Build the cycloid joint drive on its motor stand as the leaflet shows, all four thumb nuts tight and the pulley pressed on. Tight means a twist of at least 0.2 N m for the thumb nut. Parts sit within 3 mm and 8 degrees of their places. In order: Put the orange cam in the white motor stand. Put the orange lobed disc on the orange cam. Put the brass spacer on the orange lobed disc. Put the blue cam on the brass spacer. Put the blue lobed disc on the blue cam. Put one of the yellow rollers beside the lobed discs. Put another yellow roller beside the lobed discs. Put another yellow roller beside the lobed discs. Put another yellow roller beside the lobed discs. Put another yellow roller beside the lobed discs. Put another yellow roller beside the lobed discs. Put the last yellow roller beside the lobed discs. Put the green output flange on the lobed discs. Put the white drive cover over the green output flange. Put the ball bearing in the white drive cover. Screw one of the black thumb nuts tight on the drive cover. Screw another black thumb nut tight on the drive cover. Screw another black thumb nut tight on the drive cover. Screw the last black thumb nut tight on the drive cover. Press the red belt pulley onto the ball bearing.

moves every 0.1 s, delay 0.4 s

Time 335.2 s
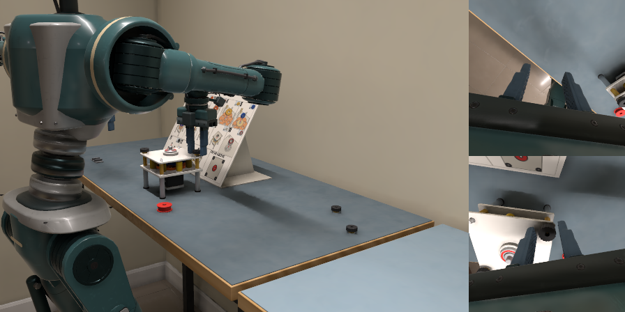C515 R473591599500600499591500459035e516534537 L397581640500600500590500456050e323519626

R500500500500450500500
R500500500500450500500
R500500500500450500500
R500500500500450501500
R499500500500450501500
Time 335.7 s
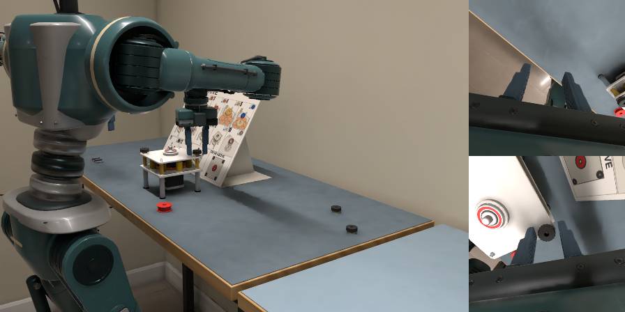C515 R473591599500600499586500550035e516532538 L396581640500600500590500456050e323519626

R500500500500450500500
R500500500500450499500
R500500500500450500500
R500500500500450500500
R501500500500450500500
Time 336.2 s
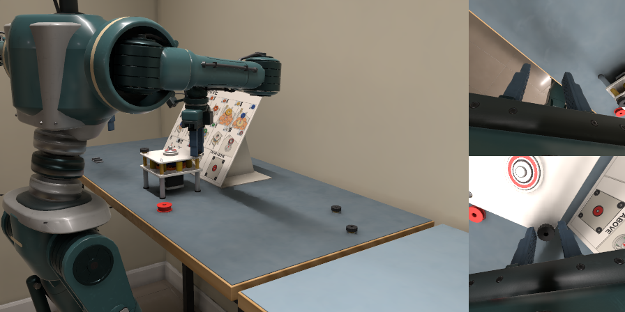C515 R474591599500600500509500600035e516530538 L397581640500600500590500456050e323519626

R500500500500450500500
R500500500500450500500
R500500500500450500500
R500500500500450500500
R500500500500453500500
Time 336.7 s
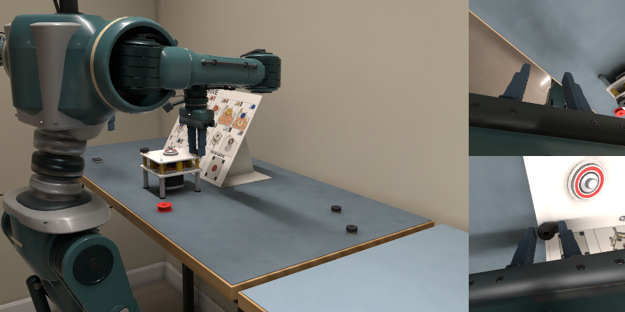C515 R474591599501600501424500565035e516528538 L397581640500600500590500456050e323519626

R500500500500470499500
hold
R500500500500499500500
hold
R500500501500500500497
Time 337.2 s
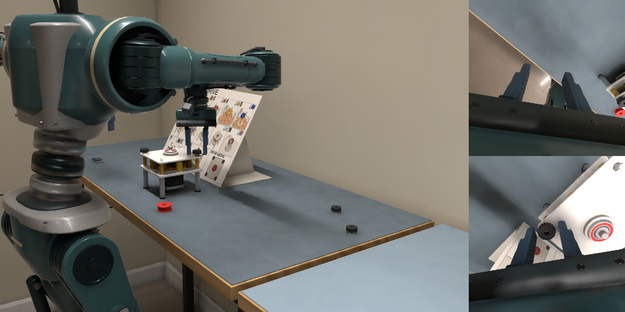C515 R474591600500600501401501488035e516527538 L397581640500600500590500456050e323519626

hold
hold
R500500500500500500497
hold
R500500500500500500497
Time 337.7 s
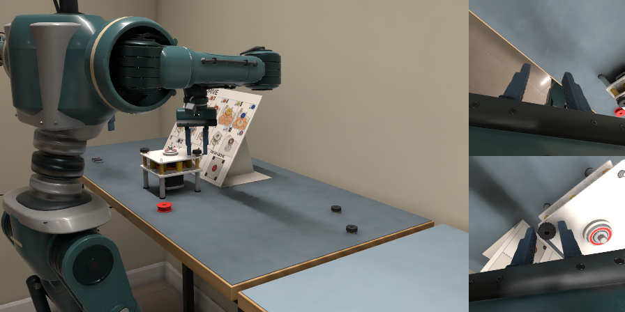C515 R474591600501600501401501486032e516527538 L397581640500600500590500456050e323519626

hold
R500500500500500500497
hold
R500500500500500500497
hold
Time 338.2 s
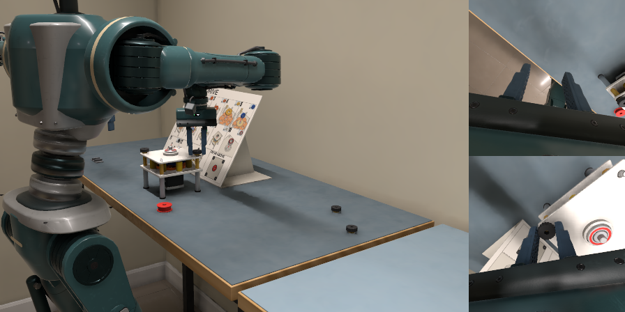C515 R474591600501600501401501486024e516527538 L396581640500600500590500456050e323519626

hold
R500500500500511500500
R500500500500530500500
R500501500500543500500
R500501500500546501500
R500501501500547501500
R499501501500547500500
R499501501501547500500
R499501501501547500500
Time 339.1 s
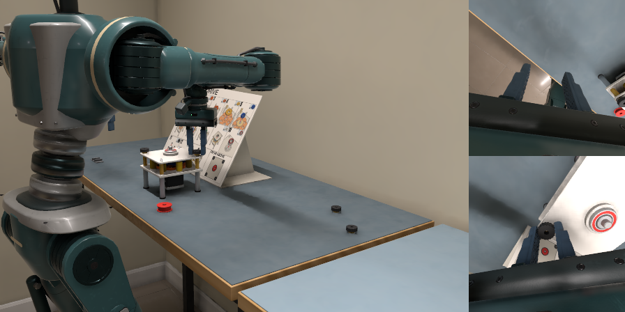C515 R474591600501600501406501533024e516528538 L397581640500600500590500456050e323519626

R498501501501547500500
R498501501501547501500
R498500502501546501500
R498500502501546501500
R498500502501547500500
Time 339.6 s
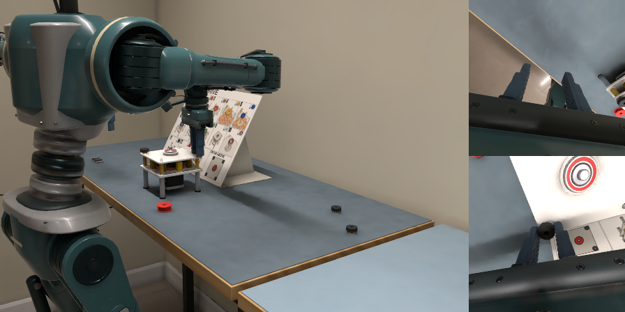C515 R474591599501600500467500594024e516529538 L397581640500600500590500456050e323519626

R499500503501547500497
R499501503501547500497
R499501503501547500500
R499500503501547501500
R500500503501547500500
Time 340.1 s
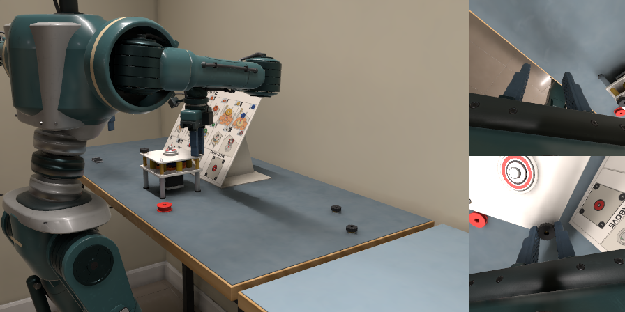C515 R474591599501600499552500585024e516531538 L397581640500600500590500456050e323519626

R500500503501546500500
R500500503502547500500
R500500503502547500500
R500501503501547500500
R500501503501547500500
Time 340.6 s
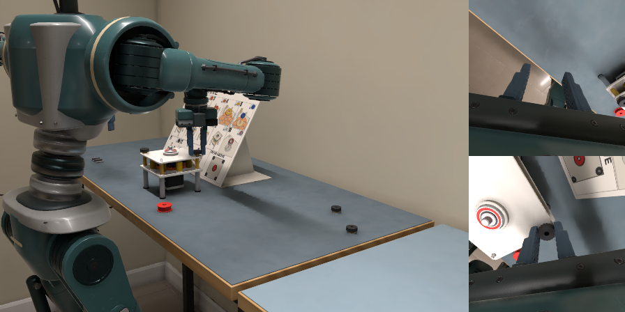C515 R473591599501600499599500513024e516533538 L397581640500600500590500456050e323519626

R500500503501547500500
R500500503501547500500
R500500503501547500497
R500500503501547500500
R500500503501547500500
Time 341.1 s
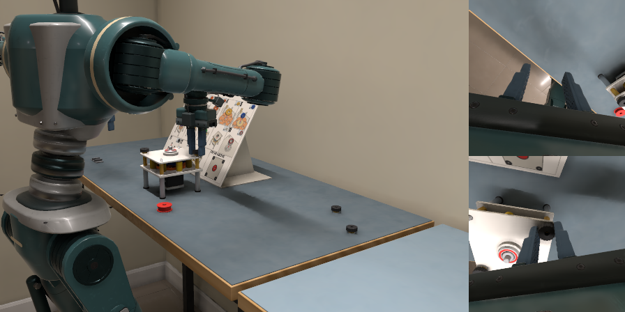C515 R473591599500600499572500431024e515536537 L396581640500600500590500456050e323519626

R500501502501547500500
R500500502501546500500
R500500502501536500500
R500500502501517500500
hold
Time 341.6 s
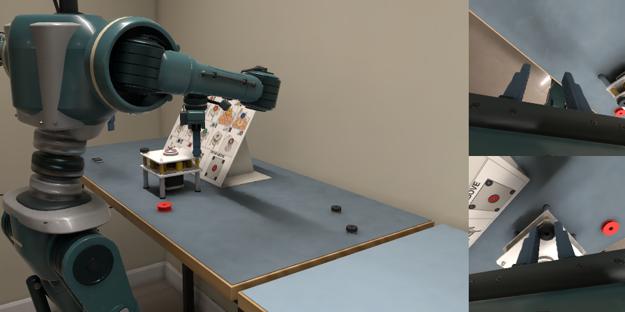C515 R473591599500600499491499400023e515539537 L397581640500600500590500456050e323519626

hold
R500500500500500500500
hold
hold
hold
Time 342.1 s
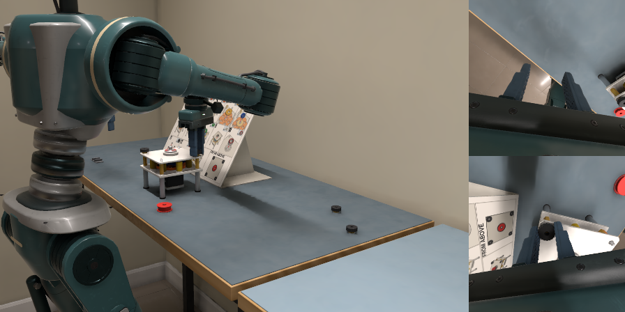C515 R473591599500600500451499413023e515541537 L396581640500600500590500456050e323519626

R500500501501500500511
R500500502502496500500
R500500502501479500500
R500500501500460500500
R500500500500451500500
R500501500500450500500
R500500500500450500500
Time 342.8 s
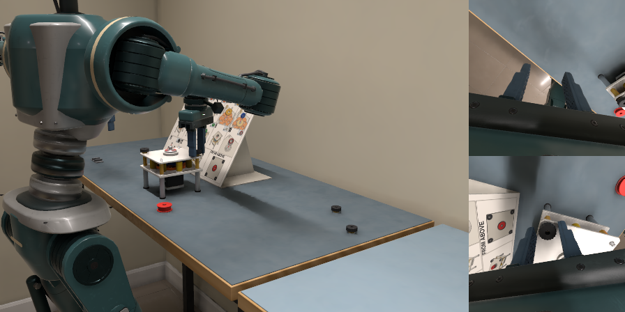C515 R473591600500600501464501407034e515540537 L397581640500600500590500456050e323519626

R500500500500450500500
R500500500500450500500
R500499500501450500500
R500500500500450500500
R500500499500450500500
